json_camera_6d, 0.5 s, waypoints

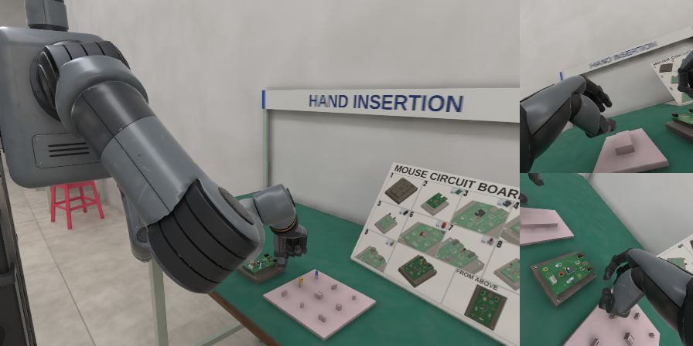R 68 225 830, 1 97 26, 46 -23 86, 4, tips 17 32 108, 25 61 109, 6 44 75, -13 40 67. L -103 160 968, 83 40 39, -32 91 -27, 26, tips 17 -26 124, 25 -68 125, 6 -68 124, -13 -41 66. Base. Camera 460, 0 -97 -24
{"right": {"position": [0.068, 0.225, 0.830], "rotation": [-0.886, -0.112, 0.450, 0.464, -0.230, 0.856], "gripper": 0.004, "thumb": [0.017, 0.032, 0.108], "index": [0.025, 0.061, 0.109], "middle": [0.006, 0.044, 0.075], "ring": [-0.013, 0.040, 0.067]}, "left": {"position": [-0.103, 0.160, 0.968], "rotation": [0.460, -0.103, -0.882, -0.316, 0.909, -0.271], "gripper": 0.026, "thumb": [0.017, -0.026, 0.124], "index": [0.025, -0.068, 0.125], "middle": [0.006, -0.068, 0.124], "ring": [-0.013, -0.041, 0.066]}, "base": [0.000, 0.000, 0.000]}

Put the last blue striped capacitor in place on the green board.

{"right": {"position": [0.119, 0.229, 0.819], "rotation": [-0.996, 0.014, -0.091, -0.091, -0.258, 0.962], "gripper": 0.004, "thumb": [0.017, 0.031, 0.108], "index": [0.025, 0.061, 0.109], "middle": [0.006, 0.044, 0.075], "ring": [-0.013, 0.040, 0.067]}, "left": {"position": [-0.103, 0.161, 0.968], "rotation": [0.460, -0.103, -0.882, -0.316, 0.909, -0.271], "gripper": 0.026, "thumb": [0.017, -0.027, 0.123], "index": [0.025, -0.068, 0.125], "middle": [0.006, -0.068, 0.125], "ring": [-0.013, -0.041, 0.066]}, "base": [0.000, 0.000, -0.001]}
